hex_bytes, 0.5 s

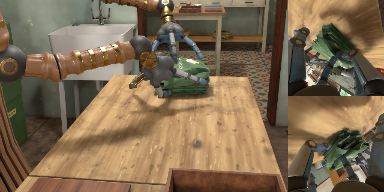R 86 438 1363, 38 65 65, 21 -75 63, 51, tips 0 -35 179, 146 0 157, 0 35 179, -142 0 161. L 123 395 1559, 10 76 -65, 4 65 76, 0, tips 0 12 176, 116 0 177, 0 -7 173, -115 0 177. Camera 500, -1 34 94, 100 3 0

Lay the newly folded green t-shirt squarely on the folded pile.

7FC80E7F7800800800CC180084C7EC7F18008128007867D2811800816800800800800800800FFF800800800800800800800800800800800800
